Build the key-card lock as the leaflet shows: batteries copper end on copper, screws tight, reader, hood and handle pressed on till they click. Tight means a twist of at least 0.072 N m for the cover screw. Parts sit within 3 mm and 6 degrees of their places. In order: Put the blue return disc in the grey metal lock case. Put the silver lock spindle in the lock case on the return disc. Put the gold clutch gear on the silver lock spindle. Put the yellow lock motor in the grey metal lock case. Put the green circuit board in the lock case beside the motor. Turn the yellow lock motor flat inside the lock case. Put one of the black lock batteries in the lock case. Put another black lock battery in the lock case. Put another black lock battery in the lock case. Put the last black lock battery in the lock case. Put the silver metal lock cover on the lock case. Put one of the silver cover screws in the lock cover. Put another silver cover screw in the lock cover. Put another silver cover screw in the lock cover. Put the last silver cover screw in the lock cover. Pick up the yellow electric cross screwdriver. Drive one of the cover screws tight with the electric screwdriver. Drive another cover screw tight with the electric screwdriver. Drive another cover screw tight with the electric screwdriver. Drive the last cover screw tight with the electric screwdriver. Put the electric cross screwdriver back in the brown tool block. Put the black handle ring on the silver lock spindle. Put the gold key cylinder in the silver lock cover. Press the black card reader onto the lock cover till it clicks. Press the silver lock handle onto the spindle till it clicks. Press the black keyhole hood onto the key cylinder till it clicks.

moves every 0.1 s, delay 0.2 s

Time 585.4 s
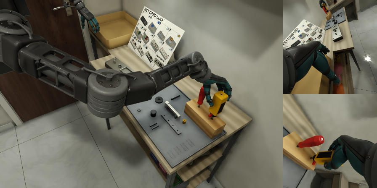C545 R578647389526586455586500551040t515517624i521573625m504573625r487574621e477586341 L410656570500600500416500554096t515512623i521394624m504394625r487393622e311581559

Rt500501500m500499500r500494500
Rt501514498i500493499m500497499r500498500
Rt502528493i500486496m500494497r500497499
R500499500t503537488i500481494m500491496r501495499
R500493500
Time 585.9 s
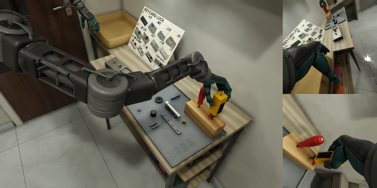C545 R578646389526586455586500551037t515519624i521571625m504571625r487571622e477586341 L410656570500600500416500554096t515512623i521394624m504394625r487393622e311581559

R500484500t503536488i499479494m500489497
R501471501t502535488
R501461500t501535488r500494498
R501457500 L501500500
R501459500
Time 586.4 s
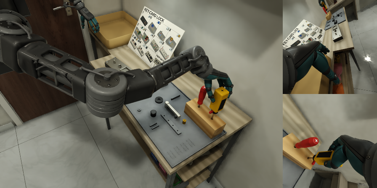C545 R578636389526586455586500551036t516520624i521571625m503571625r488570622e477583339 L410656570500600500416500554096t515512623i521394624m504394625r487393622e311581559

R501471501
R501483500
R500493500
hold
hold
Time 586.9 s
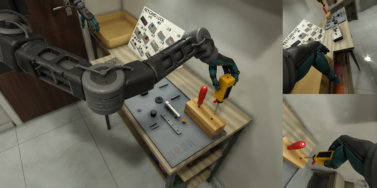C545 R578624389526586456586500551036t517520624i521571625m503570625r487570621e477580338 L410656570500600500416500554096t515512623i521394624m504394625r487393622e311581559

hold
Rt499535488m501489497r501495499
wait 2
R479495505500499500500
R458490511500497500500
R449490516499495501500
